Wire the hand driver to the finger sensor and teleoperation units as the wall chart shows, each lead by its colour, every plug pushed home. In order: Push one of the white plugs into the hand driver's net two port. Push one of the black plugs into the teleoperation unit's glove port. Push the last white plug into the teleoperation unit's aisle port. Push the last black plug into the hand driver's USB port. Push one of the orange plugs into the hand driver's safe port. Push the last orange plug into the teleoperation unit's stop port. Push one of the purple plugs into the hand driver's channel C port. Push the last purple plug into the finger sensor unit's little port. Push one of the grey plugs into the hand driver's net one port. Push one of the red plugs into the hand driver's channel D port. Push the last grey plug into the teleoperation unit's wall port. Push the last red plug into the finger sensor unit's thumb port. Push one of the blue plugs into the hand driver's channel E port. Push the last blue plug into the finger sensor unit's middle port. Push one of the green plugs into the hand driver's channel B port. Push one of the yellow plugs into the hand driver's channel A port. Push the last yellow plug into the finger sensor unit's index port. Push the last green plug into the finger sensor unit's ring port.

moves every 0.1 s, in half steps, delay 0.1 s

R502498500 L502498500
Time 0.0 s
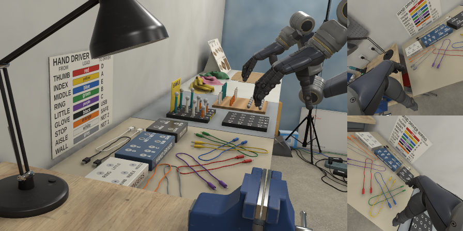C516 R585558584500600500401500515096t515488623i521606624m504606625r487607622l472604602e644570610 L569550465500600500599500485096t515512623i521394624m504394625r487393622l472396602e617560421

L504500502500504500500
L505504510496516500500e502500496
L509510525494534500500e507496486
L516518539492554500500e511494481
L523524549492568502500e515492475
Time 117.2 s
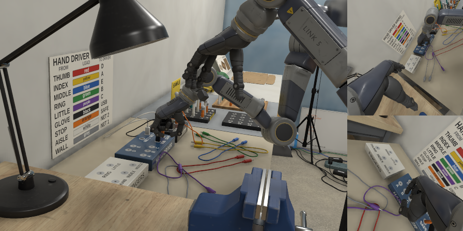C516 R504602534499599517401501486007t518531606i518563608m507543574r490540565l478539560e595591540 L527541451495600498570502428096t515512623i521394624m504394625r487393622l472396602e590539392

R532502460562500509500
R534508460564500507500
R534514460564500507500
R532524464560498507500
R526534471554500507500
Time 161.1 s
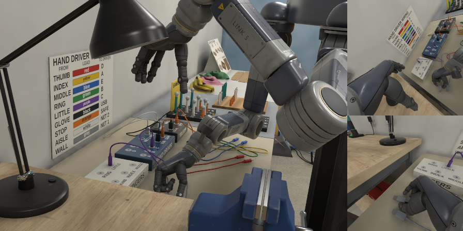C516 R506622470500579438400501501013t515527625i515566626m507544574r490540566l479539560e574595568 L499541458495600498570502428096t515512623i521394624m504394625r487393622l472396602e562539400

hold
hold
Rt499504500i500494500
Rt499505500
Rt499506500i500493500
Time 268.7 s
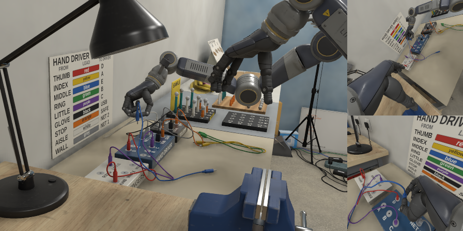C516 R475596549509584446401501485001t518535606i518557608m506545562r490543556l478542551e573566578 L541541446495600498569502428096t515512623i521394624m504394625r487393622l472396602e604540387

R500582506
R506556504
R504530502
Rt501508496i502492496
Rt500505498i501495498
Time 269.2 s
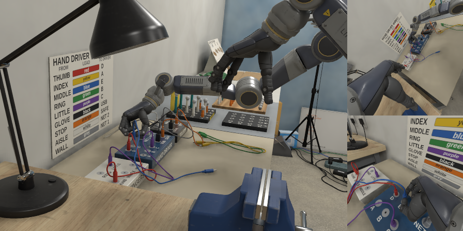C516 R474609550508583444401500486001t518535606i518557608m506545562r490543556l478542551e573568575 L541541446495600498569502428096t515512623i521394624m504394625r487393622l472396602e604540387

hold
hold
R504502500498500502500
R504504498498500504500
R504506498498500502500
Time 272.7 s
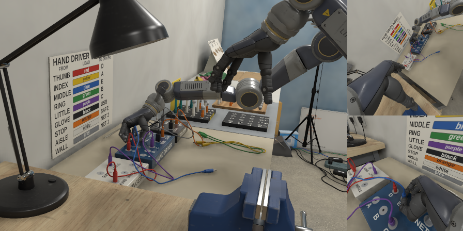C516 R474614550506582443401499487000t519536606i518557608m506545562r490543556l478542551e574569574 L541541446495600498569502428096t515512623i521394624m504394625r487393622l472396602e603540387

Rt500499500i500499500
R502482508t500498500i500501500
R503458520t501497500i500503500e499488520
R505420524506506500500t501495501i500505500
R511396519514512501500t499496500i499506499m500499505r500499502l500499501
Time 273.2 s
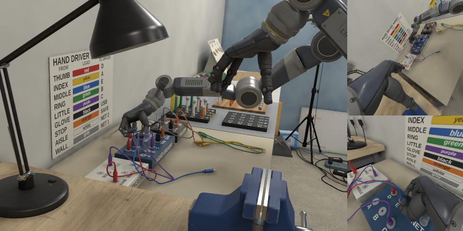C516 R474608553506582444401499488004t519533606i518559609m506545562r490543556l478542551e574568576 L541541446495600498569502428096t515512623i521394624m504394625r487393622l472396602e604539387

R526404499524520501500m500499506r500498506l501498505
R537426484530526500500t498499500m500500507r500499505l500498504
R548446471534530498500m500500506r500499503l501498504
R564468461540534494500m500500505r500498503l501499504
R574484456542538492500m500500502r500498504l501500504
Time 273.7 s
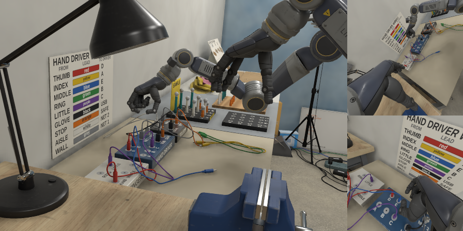C516 R485587550495596472401499514009t518530606i518564608m506544572r490540562l479539556e581574579 L541541446495600498569502428096t515512623i521394624m504394625r487393622l472396602e604540387

R576494456543538488500m500500502
R574498456543538484500r500500502
R570500458541538482500r500501501l500500501
R558500465535532484500m500500501r500501501e460476464
R537500480523522487500
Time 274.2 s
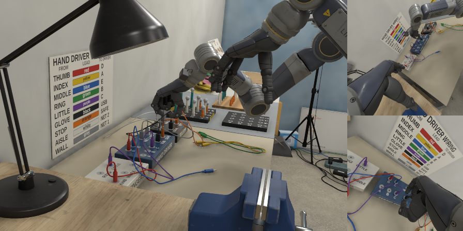C516 R503586540502600507411499545009t518530607i518564608m506544573r490540565l479539559e578575572 L541541446495600498569502428096t515512623i521394624m504394625r487393622l472396602e603539387

R521500489513512491500
R516500493508508492500
R516500493508508492500
R515498491508508494500e496502468
R515498491508508494500e507516448
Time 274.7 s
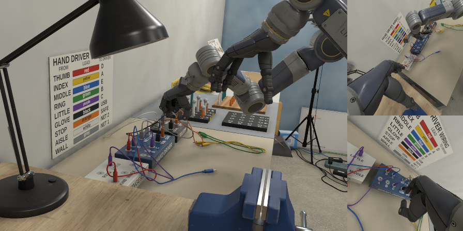C516 R509586538510598518417499555009t518530607i518564608m506544574r490540566l478539560e573571567 L541541446495600498569502428096t515512623i521394624m504394625r487393622l472396602e603540387

R513496487506508496500e516528425
R511494487506508496500e530534397
R520504493511510491500e540530388
R532508492515516487500e538514392
R539504486519520485500e536498390
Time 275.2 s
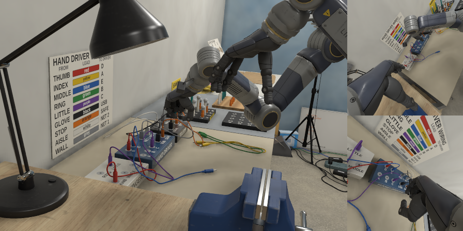C516 R514586535520595524424500565009t518530607i518564608m506544574r490540566l479539560e581579538 L541541446495600498569502428096t515512623i521394624m504394625r487393622l472396602e604539387

R541502482519522483500e534486390
R545506476521524479500e534472390
R552514473523528475500e536456388
R552526473523532473500e530444397
R541550478522532469500e506436424
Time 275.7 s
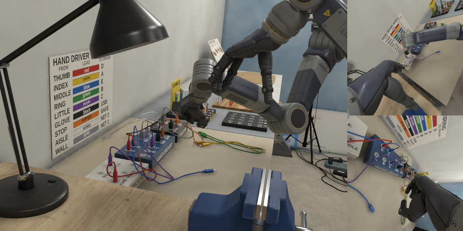C516 R527588529544583533440500580009t518530607i518564608m506544574r490540566l479539560e590573514 L541541445495600498569502428096t515512623i521394624m504394625r487393622l472396602e603539387

R529568486518532469500e477430451
R519582491513526475500e457440480
R512590495509520480500e443454511
R510574497505512488500e449470521
R508548496e471486516
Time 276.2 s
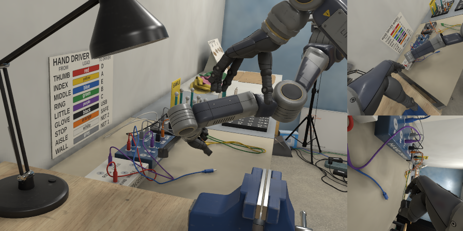C516 R534610525571564529462500593009t518530607i518564608m506544574r490540566l479539560e582556505 L541541446495600498569502428096t515512623i521394624m504394625r487393622l472396602e603539387

R508524498
R506508500
hold
hold
hold
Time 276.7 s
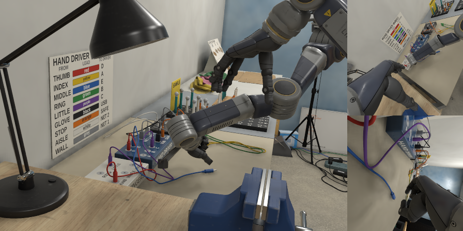C516 R535614525571564529462500593009t518530607i518564608m506544574r490540566l479539560e581556506 L541541445495600498569502428096t515512623i521394624m504394625r487393622l472396602e604539387

hold
hold
R504498504
hold
hold
R506508504
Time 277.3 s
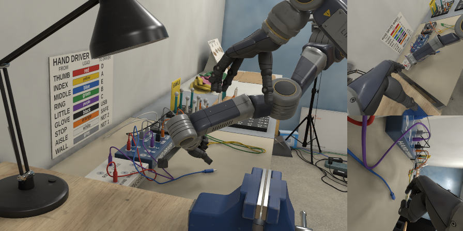C516 R535613525571564529462500593009t518530607i518564608m506544574r490540566l479539560e581557505 L541541445495600498569502428096t515512623i521394624m504394625r487393622l472396602e604539387

R512518507
R516528509500502500500
R518532509
R515534511
R514532507
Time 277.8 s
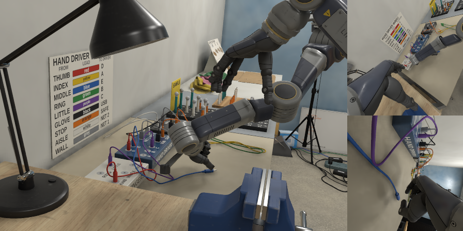C516 R537619526571564529463500593009t518530607i518564608m506544574r490540566l479539560e582559507 L541541445495600498569502428096t515512623i521394624m504394625r487393622l472396602e604539387

R510524505
R506514504
R504506504
hold
hold
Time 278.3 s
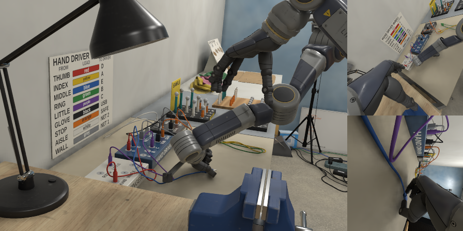C516 R539625527571564529463500593009t517530606i518564608m506544574r490540566l479539560e582561508 L541541445495600498569502428096t515512623i521394624m504394625r487393622l472396602e604539387

hold
Rt501505500i501495500
hold
hold
Ri500495500
Ri500495500
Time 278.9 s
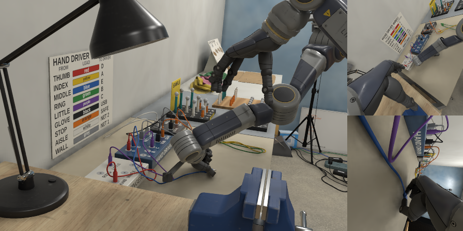C516 R539625527571564529463499593003t517534606i518561608m506544574r490540566l479539560e582561508 L541541446495600498569502428096t515512623i521394624m504394625r487393622l472396602e604539387

Rt500501500
Rt500499500i500499500
R504492500498500498500t501503498i501495498m500500498r500500498l500500498
R502476500t502507496i502492495m500500497r500500497l501500497
R496452500498498504500m500500497
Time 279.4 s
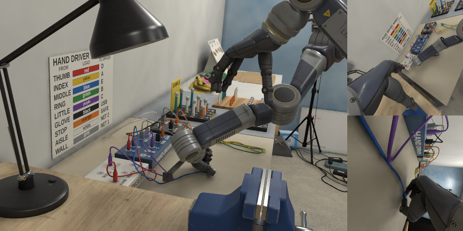C516 R539624527572564528463500593001t517535606i518558608m506544573r490540565l478539559e583561508 L541541446495600498569502428096t515512623i521394624m504394625r487393622l472396602e604540387

R496428500495494512500t500505498i501495498m500500497r500500497l501501497e544494456
R498416500493490518500i500496499m500500497r500500497e557494451
R496412500489484523500i500495498m500500497l500500498
R496406500484478531500t500506497i500494497m500500497r500500497l500500498
R492402500480476537500t500504498i501495498m500500497l500500498
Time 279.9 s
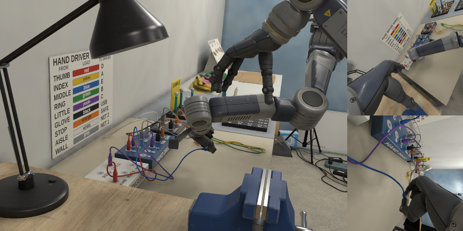C516 R537603526557577529454501589001t518535606i518558608m506544568r490540561l479540555e596561497 L541541445495600498569502428096t515512623i521394624m504394625r487393622l472396602e604539387

R474406495476474541500t500505497i501494497m500500497r500501497l500501498e550488473
R454420492472470545500t500504498i501495498m500500497l500501498e529482478
R435448486468470542500r500501498l500501498e511486489
R421476484464470540500t501505498i501495497m500501498r500501499e496492496
R415492483462470540500t501506497i501494496l500501499e488496501
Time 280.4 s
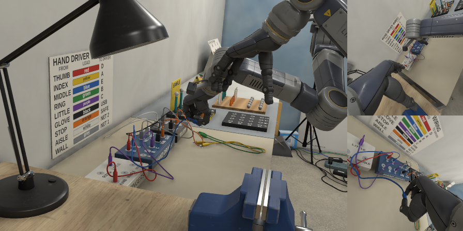C516 R523584522516598514431501573001t517535606i518557608m506544564r490541557l478541552e608558491 L541541445495600498569502428096t515512623i521394624m504394625r487393622l472396602e603539387

R413498483460470538500t501507497i501493496r500502499e480496505
R411500483456470534500t501508496i502492496
R409502483452470531500t501510495i502491495
R403506485452470529500i502490494
R401520485450470527500
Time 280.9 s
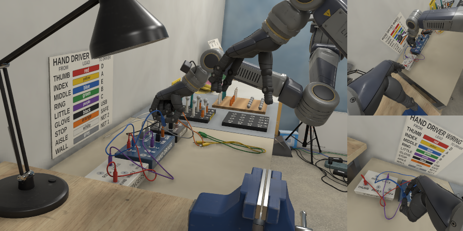C516 R496584515486595473413501549001t518535606i519557608m506545563r490543556l478542551e600556492 L541541445495600498569502428096t515512623i521394624m504394625r487393622l472396602e603539387

R413554485449470523500t501511494
R432586490455474520500e443526561
R464596498471486510500e469532548
R492588502e494532532
R504566500e503524518
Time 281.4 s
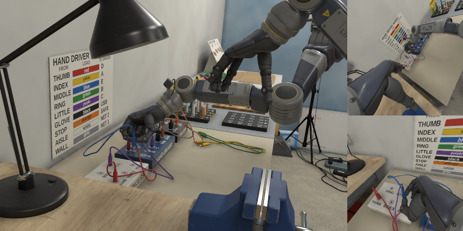C516 R478601511482577439404500529001t517535606i518557608m506545563r490543556l478542551e584560505 L541541446495600498569502428096t515512623i521394624m504394625r487393622l472396602e604540387

R504540500
R504518502t501508496i501492496
Rt501505498i501495498
hold
R502500500
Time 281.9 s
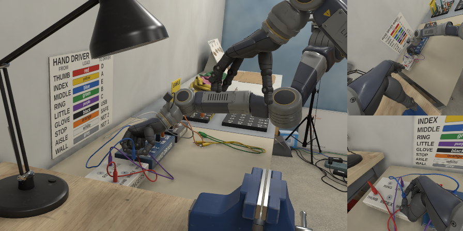C516 R478609511482577439404500529001t517535606i518557608m506545563r490543556l478542551e585563507 L541541446495600498569502428096t515512623i521394624m504394625r487393622l472396602e604540387

hold
R502500502498500502500
R500502502494500504500
R500506504490500503500
R502508502492500502500
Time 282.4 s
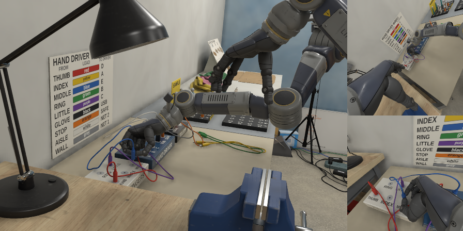C516 R478609510480574436404500529001t518535606i519557608m506545563r490543556l478542551e585564508 L541541445495600498569502428096t515512623i521394624m504394625r487393622l472396602e604540387

R502508502
R502506502
R502506502
R502504500
R502504500
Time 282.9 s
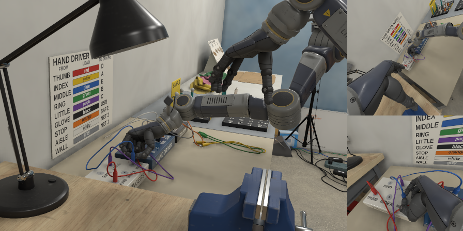C516 R478611510480573435404500529001t518535606i519557608m506545563r490543556l478542551e585565509 L541541445495600498569502428096t515512623i521394624m504394625r487393622l472396602e604540387

Rt500506497i501494497
Rt500507497i501493496
Rt500508496i501492495
Rt501509496i502491495
Rt501512494i502488493
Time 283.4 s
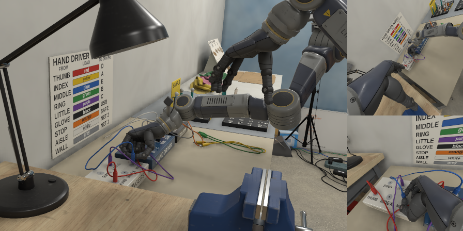C516 R478611510480573435404500529001t518535606i518557608m506545563r490543556l478542551e585565509 L541541445495600498569502428096t515512623i521394624m504394625r487393622l472396602e604540387

R502502502506500498500t502518489i504483489
R502500502514500497500t501518490i501484489
R500498502518500495500t502519489i498483488
R500500502516500495500t503520488i502482487
R502506502510500497500
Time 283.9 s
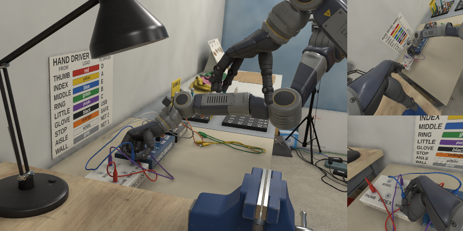C516 R478612511483581444404500529000t517536607i519557608m506545563r490543556l478542551e585564508 L541541445495600498569502428096t515512623i521394624m504394625r487393622l472396602e604540387

R504512504
R504518504
R504518502
R504522500
R504526500
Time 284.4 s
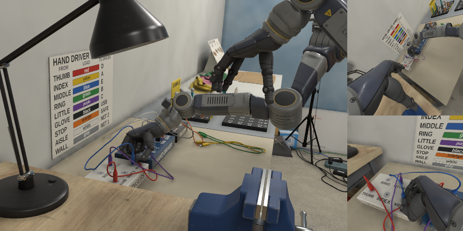C516 R478613511482582445404499530000t518536606i519557608m506545563r490543556l478542551e585564508 L542541446495600498569502428096t515512623i521394624m504394625r487393622l472396602e603540387

R504528500
R504526498
R504524498500500498500
hold
hold
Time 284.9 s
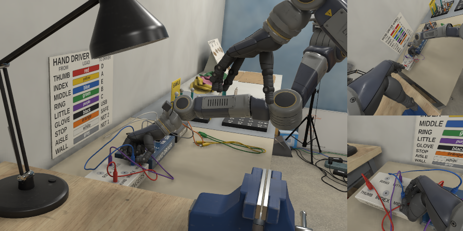C516 R478615511482581445405499530000t518535606i519557608m506545563r490543556l478542551e585565509 L542541446495600498569502428096t515512623i521394624m504394625r487393622l472396602e603540387

hold
R502510496
R500502496
R498496496
R500494496
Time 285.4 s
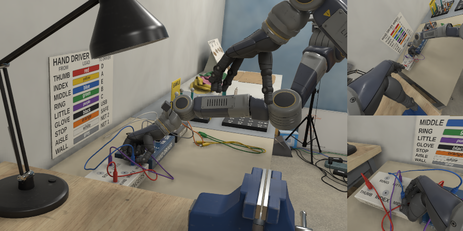C516 R478615512483582445405500530000t518535606i519556608m506545563r490543556l478542551e585565509 L541541446495600498569502428096t515512623i521394624m504394625r487393622l472396602e603540387

R500494496
hold
hold
hold
R498494498e501512512
Re507530526
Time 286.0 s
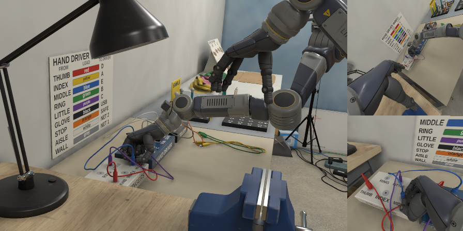C516 R478615512483582446404500530000t518536607i519556608m506545563r490543556l478542551e586566510 L541541446495600498569502428096t515512623i521394624m504394625r487393622l472396602e604539387

Re510536533
Re508534536
Re506532538
Re506530538
Re504526538
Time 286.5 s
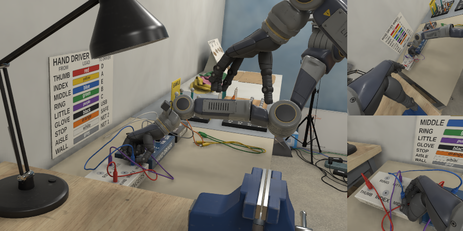C516 R478615512483582446404500530000t518536607i519556608m506545563r490543556l478542551e588574517 L541541446495600498569502428096t515512623i521394624m504394625r487393622l472396602e604539387

Re502522540
Re500520540
Re500516540
Re498514540
Re496512538
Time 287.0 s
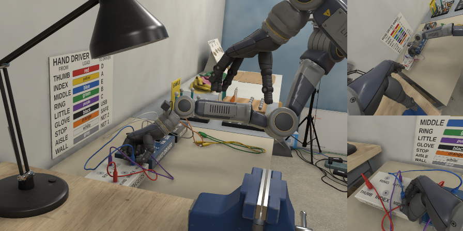C516 R478615512483582446404500530000t518536607i519556608m506545563r490543556l478542551e590582530 L541541446495600498569502428096t515512623i521394624m504394625r487393622l472396602e604539387

Re496508532
R500494496
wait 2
R500498496i504483488
R500496498t501511493i502490493m500499504r500499502l500499501
R504480508t501500499i500502498m500500507r500498506l501499504
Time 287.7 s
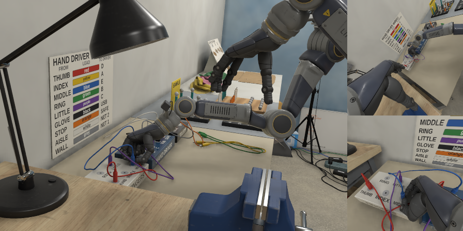C516 R478615511483582445405500530000t517536607i519556608m506545563r490543556l478542551e590583535 L541541446495600498569502428096t515512623i521394624m504394625r487393622l472396602e604539387

R507454522t500494500i499508500m500499510r500498509l501498505
R510412531t501493500i499509500
R518388535504498498500i499507501m500500505
R531388550516488495500t500498500i500502500r500500502l500500502
R544410566530480492500
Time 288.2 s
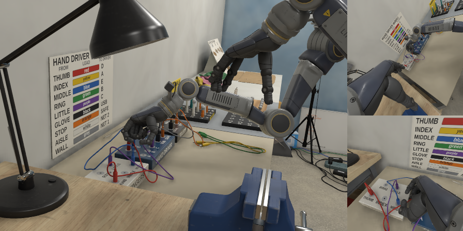C516 R481595518484584447404500528010t518530606i518565608m506544574r490540565l479540556e587581535 L541541446495600498569502428096t515512623i521394624m504394625r487393622l472396602e604539387

R557448587541474490500l500500502
R571480602547470490500
R576494606548470493500l500500501
R578498606550468497500
R578500604554466499500l500499501
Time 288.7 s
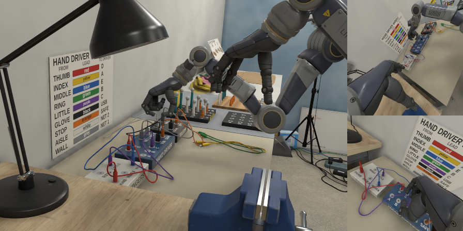C516 R499586545498599484400499504010t518530606i518564608m506544574r490540566l478540559e587583545 L541541446495600498569502428096t515512623i521394624m504394625r487393622l472396602e604540387

R579502602556466501500
R579502602554466505500
R581502602554466509500
R580504604553468513500
R580504606549468515500
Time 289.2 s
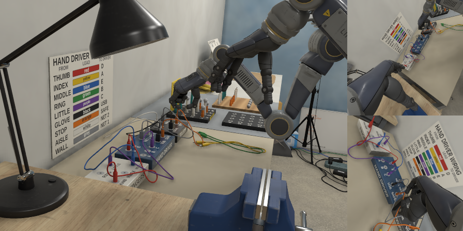C516 R519586576489594534404499471010t518530606i518564608m506544574r490540566l478539559e603592554 L541541446495600498569502428096t515512623i521394624m504394625r487393622l472396602e604540387

R580506606547468519500
R579514602545470520500
R569546588541472520500
R554580571535476520500
R536602546523484515500
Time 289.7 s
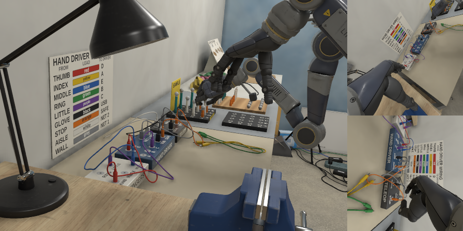C516 R537590602462571559415499447010t518530606i518564608m506544574r490540566l478539559e627596551 L541541446495600498569502428096t515512623i521394624m504394625r487393622l472396602e604540387

R519604523514492509500
R509578511
R506548504
R504522502
hold
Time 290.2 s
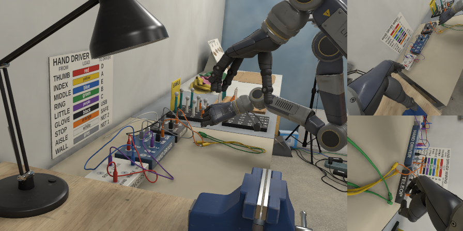C516 R542613609453561564419500441010t518530606i518564608m506544574r490540566l478539559e643594545 L541541446495600498569502428096t515512623i521394624m504394625r487393622l472396602e603539387

hold
hold
hold
R500500498
hold
R500498498
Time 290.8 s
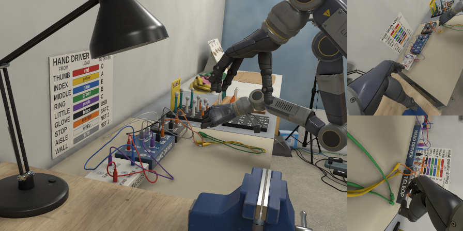C516 R542613609453561564419500441010t518530606i518564608m506544574r490540566l478539559e643594545 L541541446495600498569502428096t515512623i521394624m504394625r487393622l472396602e603540387

hold
hold
R502500502
R502506504t500502499i500498499
R500514508500502500500t500504498i500496498m500500498r500500498l501500499
R495522512t500501500i500499500m499500500r499500500l501500500
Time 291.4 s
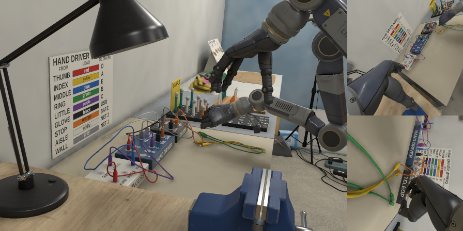C516 R542614609453561564419500441008t518531606i518564607m506544574r490540566l478539559e643594545 L541541446495600498569502428096t515512623i521394624m504394625r487393622l472396602e603540387

R493532514502504500500t500503499i500497499m500500498r500500498l500500499
R493536516t500499501i500501501m500500501r500500501l500500501
R495534514
R497528510t500498501
R498520506
